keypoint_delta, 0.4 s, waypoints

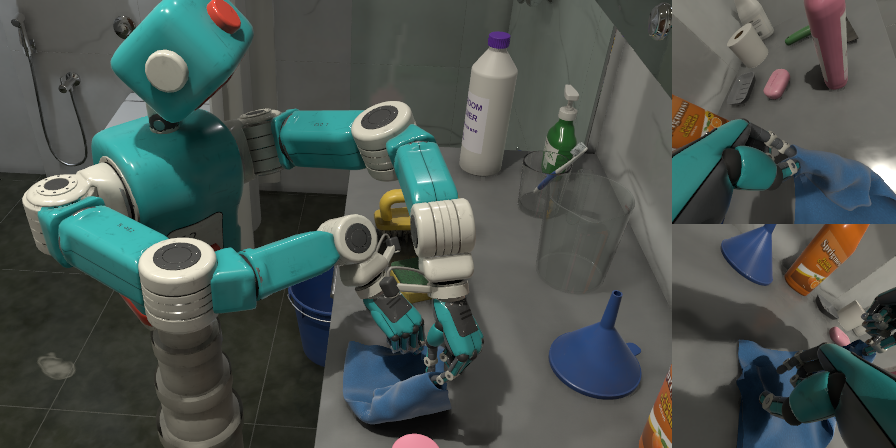R 93 619 609, 11 99 10, 71 0 -71, 13, tips 10 15 82, 10 47 82, 5 29 49, -7 27 43, -14 26 40. L 111 556 499, -33 94 -3, -63 -19 75, 0, tips 8 -26 81, 11 -36 82, 4 -30 42, -6 -28 37, -14 -28 34. Camera 654, 0 58 82, 100 -1 0

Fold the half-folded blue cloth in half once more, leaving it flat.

R503500502490500498497500493t500499500i500500500m500500500r500500500l500500500 L500500500500500500500500499t504487495i501510496m500500500r500500500l500501500
